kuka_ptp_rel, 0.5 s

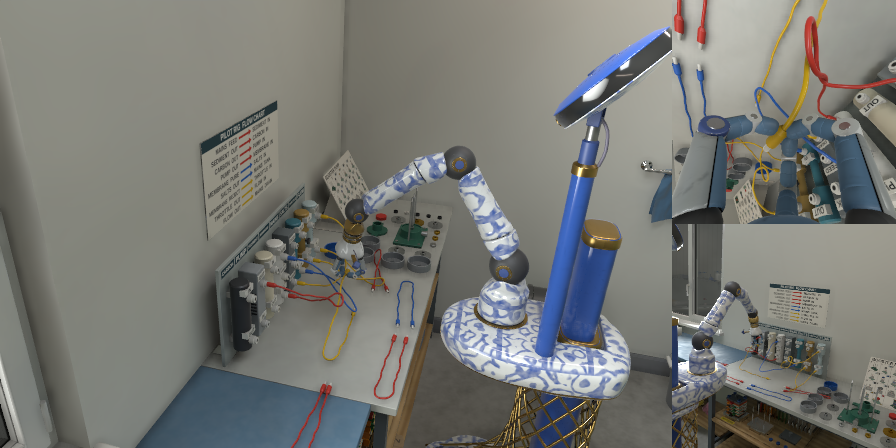R joints 16 27 24 102 -26 47 25, 555 -4 229, 16 -12 -98, 99 -3 17, 7, tips 0 -15 132, 8 6 130, -3 9 130. Torso joints 594. Base. Camera 174 1535 1158, 23 -87 -43, -96 -27 2

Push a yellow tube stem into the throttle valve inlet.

PTP_REL {A1 26.48, A2 -14.57, A3 10.06, A4 4.53, A5 13.97, A6 0.96, A7 -60.89}
GRIP(17.4)
